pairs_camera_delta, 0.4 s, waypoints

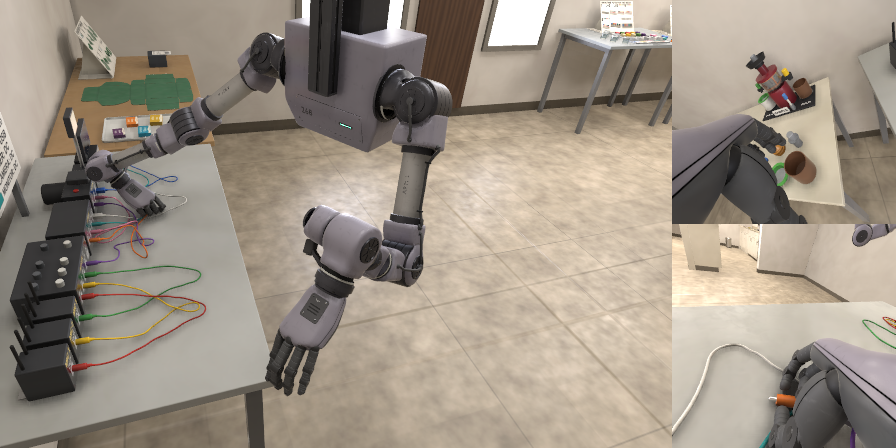R -618 -46 1569, 4 58 81, 88 37 -31, 9, tips 16 29 108, 22 63 110, 5 44 74, -11 41 66, -27 38 60. L -62 224 783, -6 82 57, 63 -41 66, 96, tips 15 12 123, 26 -106 124, 5 -106 125, -16 -106 122, -40 -102 103. Base. Camera 897, 6 -82 -57

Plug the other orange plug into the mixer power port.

R: position x=+2 y=+4 z=-2 rotation rx=+0.0 ry=+0.6 rz=+0.5 grip=+1 thumb thumb_x=+0 thumb_y=-1 thumb_z=+0 index index_x=+0 index_y=+0 index_z=+0 middle middle_x=+0 middle_y=+0 middle_z=+0 ring ring_x=+0 ring_y=+0 ring_z=+0 little little_x=+0 little_y=+0 little_z=+0 | L: position x=+0 y=+0 z=+0 thumb thumb_x=+0 thumb_y=+0 thumb_z=+0 index index_x=+0 index_y=+0 index_z=+0 middle middle_x=+0 middle_y=+0 middle_z=+0 little little_x=+0 little_y=+0 little_z=+0 | base forward=+0 left=+0 turn_left=+0.0
